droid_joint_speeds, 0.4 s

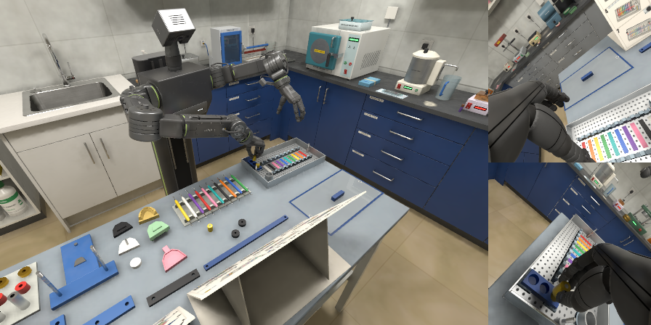R joints 100 25 -108 101 99 -36 -4, 479 48 73, 1 2 -100, 24 97 3, 9, tips 12 26 105, 20 48 106, 5 48 105, -8 35 48, -18 35 43. L joints 109 51 -90 110 74 -81 61, 539 182 228, 0 0 -100, -100 0 0, 81, tips 13 10 103, 18 -89 104, 3 -90 105, -11 -90 102, -24 -88 86. Torso joints 679. Base. Camera 1005 -582 647, -55 59 -60, 73 68 0

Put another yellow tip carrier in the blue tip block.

[-0.01, -0.02, -0.01, 0.00, -0.03, 0.02, 0.03, 1.00, 0.000, 0.000, 0.000, 0.000, 0.000, 0.000, 0.000, 0.000, 0.000, 0.000, 0.000, 0.000, 0.000, 0.000, 0.000, 0.00, 0.00, 0.00, 0.00, 0.00, 0.00, 0.00, 0.00, 0.000, 0.000, 0.000, 0.000, 0.000, 0.000, 0.000, 0.000, 0.000, 0.000, 0.000, 0.000, 0.000, 0.000, 0.000, 0.000, 0.000, 0.000, 0.000]
